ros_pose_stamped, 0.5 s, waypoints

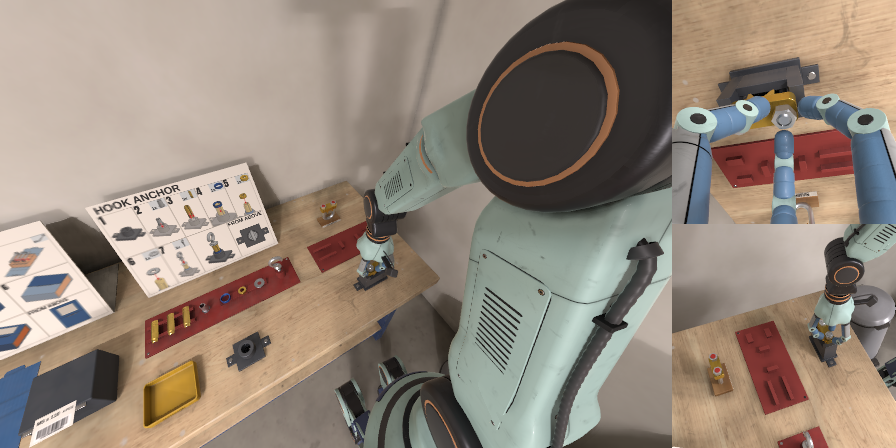R 316 -55 97, 0 0 -100, 59 81 0, 28, tips 0 -22 147, 19 11 147, -19 11 147. Base. Camera 46 178 675, 60 -27 -75, -41 -91 0
pose: {position: {x: 0.3163, y: -0.0552, z: 0.0971}, orientation: {x: 0.308, y: 0.952, z: 0.001, w: 0.001}}
gripper: {position: 0.0279}
thumb: {thumb_x: 0.0000, thumb_y: -0.0219, thumb_z: 0.1465}
index: {index_x: 0.0190, index_y: 0.0112, index_z: 0.1469}
middle: {middle_x: -0.0189, middle_y: 0.0110, middle_z: 0.1466}
base: {forward: 0.0000, left: 0.0000, turn_left: 0.000}

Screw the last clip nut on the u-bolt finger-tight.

pose: {position: {x: 0.3161, y: -0.0549, z: 0.0971}, orientation: {x: 0.266, y: 0.964, z: 0.000, w: 0.000}}
gripper: {position: 0.0176}
thumb: {thumb_x: 0.0000, thumb_y: -0.0169, thumb_z: 0.1465}
index: {index_x: 0.0140, index_y: 0.0082, index_z: 0.1469}
middle: {middle_x: -0.0149, middle_y: 0.0080, middle_z: 0.1466}
base: {forward: 0.0001, left: 0.0000, turn_left: 0.000}
